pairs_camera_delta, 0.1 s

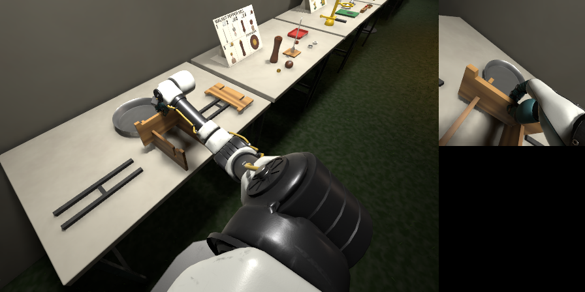R -232 -136 827, -9 61 79, -77 -55 33, 5, tips 16 47 122, 23 67 124, 7 67 124, -11 43 56, -22 42 51. Base. Head -55 50. Camera 702, 0 -64 -77

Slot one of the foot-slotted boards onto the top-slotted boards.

position x=+0 y=+4 z=+4 rotation rx=+0.1 ry=-0.1 rz=+0.0 grip=-5 thumb thumb_x=+3 thumb_y=+28 thumb_z=-17 index index_x=-2 index_y=-19 index_z=-7 middle middle_x=-1 middle_y=-18 middle_z=-8 ring ring_x=+0 ring_y=+0 ring_z=+0 little little_x=+1 little_y=+0 little_z=+0 | base forward=+0 left=+0 turn_left=+0.0
